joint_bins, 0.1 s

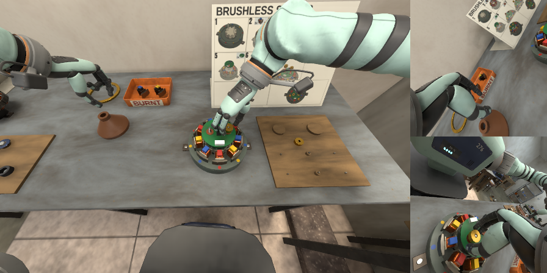R joints 110 58 -78 106 157 -79 -38, 431 -40 947, 1 0 -100, -57 82 0, 30, tips 12 18 104, 20 61 106, 5 60 105. L joints 120 106 -85 132 112 -74 61, 466 273 1002, 0 0 -100, -97 26 0, 16, tips 13 -19 104, 13 -59 105, 6 -36 62. Torso joints 138. Base. Head 3 41. Camera 215 6 1230, 54 4 -84, 6 -100 -2

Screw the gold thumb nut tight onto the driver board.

122 120 137 121 134 107 125 95 128 128 128 128 128 128 128 128 128 128 128 128 128 128 128 128 51 128 128 128 128 128 128 128 128 128 128 128 128 128 128 128
